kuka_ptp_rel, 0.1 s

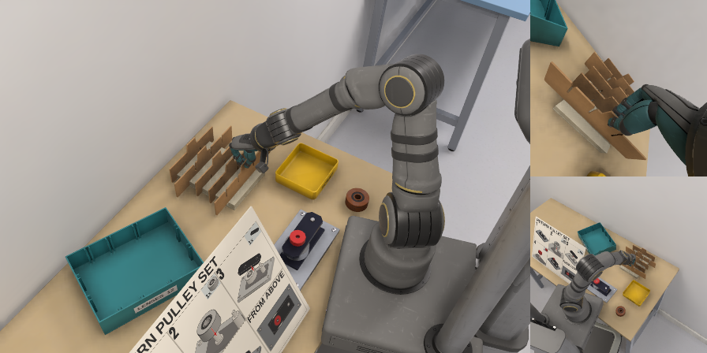R joints 71 21 48 126 -82 11 63, 447 -178 953, -3 -9 -100, 96 -29 0, 0, tips 13 33 104, 18 43 105, 6 43 104. Torso joints 594. Base. Camera 169 670 1981, 16 -62 -77, -96 -27 1

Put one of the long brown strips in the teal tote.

PTP_REL {A1 3.97, A2 -0.53, A3 4.44, A4 -0.27, A5 5.69, A6 1.29, A7 -5.68}
